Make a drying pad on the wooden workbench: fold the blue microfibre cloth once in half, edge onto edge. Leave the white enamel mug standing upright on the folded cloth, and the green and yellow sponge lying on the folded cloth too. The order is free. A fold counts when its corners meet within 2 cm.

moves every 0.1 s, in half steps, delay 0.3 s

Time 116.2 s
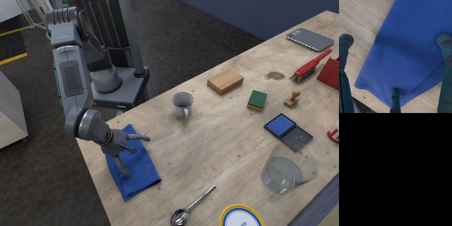C550 R453658336526595516419531451142t500418646i571541647m428541647e418564394

hold
Rm501500500
Ri500501500
hold
R498500499
Rm501501500
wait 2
R499494502
R498486504i500501499
R498478504
R498474504
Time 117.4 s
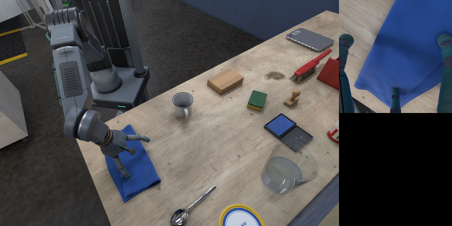C550 R453658335526595516419531451142t500418646i571541647m429541647e418565394

R499478502i500499500m500499500
hold
hold
hold
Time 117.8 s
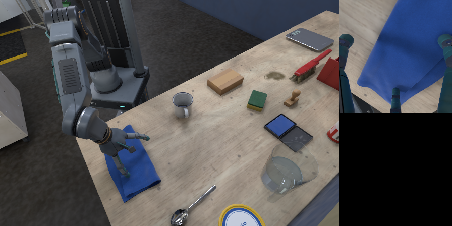C550 R453655335526595516419531451142t500418646i571542646m429542647e417564395

hold
R491496495499498502500t500512500i489494500m510494500
R483492489498496504500
R474488480495490506500t500511500i490494500m509495500
R466488474494486508500t500507500i490494500m508495499
R460490468493484510500t500506500i490494500m509495500
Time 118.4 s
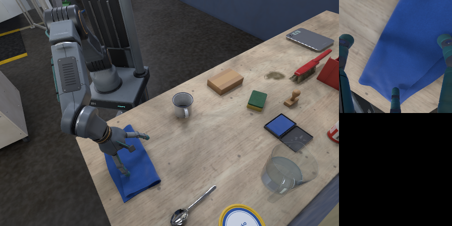C550 R453654335526595516419531451142t500421647i569540647m432540647e417563395

R457492466492482512500t500505500i490494500m509495500
R456498464491480513500t500506500i490494500m510494500
R457506466491478513500t500507500i490494500m510494500
R459516470489478512500t500508500i490494500m510494500
